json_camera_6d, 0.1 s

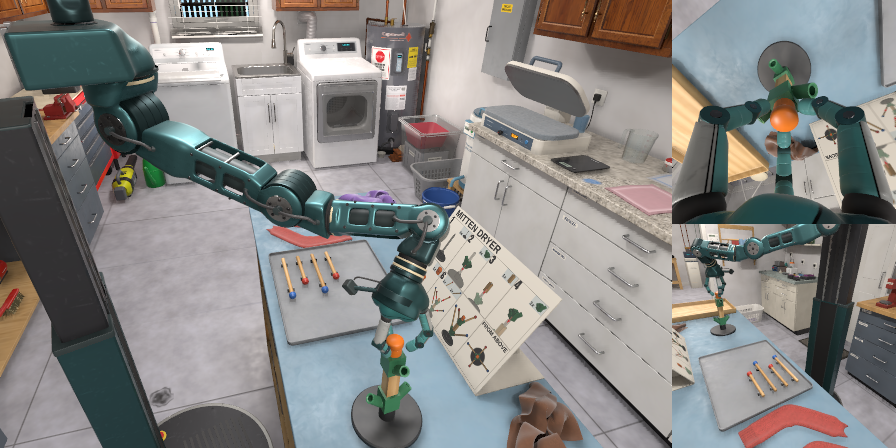R 113 225 774, -1 86 52, 66 -38 64, 39, tips 0 -28 152, 24 14 152, -24 14 152. Base. Camera 834, 1 -85 -52
{"arm": {"position": [0.113, 0.225, 0.774], "rotation": [-0.749, -0.348, 0.564, 0.663, -0.382, 0.644], "gripper": 0.039, "thumb": [0.000, -0.028, 0.152], "index": [0.024, 0.014, 0.152], "middle": [-0.024, 0.014, 0.152]}, "base": [0.000, 0.000, 0.000]}

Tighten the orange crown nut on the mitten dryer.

{"arm": {"position": [0.113, 0.225, 0.774], "rotation": [-0.749, -0.349, 0.564, 0.663, -0.382, 0.644], "gripper": 0.041, "thumb": [0.000, -0.028, 0.152], "index": [0.025, 0.014, 0.152], "middle": [-0.025, 0.015, 0.152]}, "base": [0.000, 0.000, 0.000]}
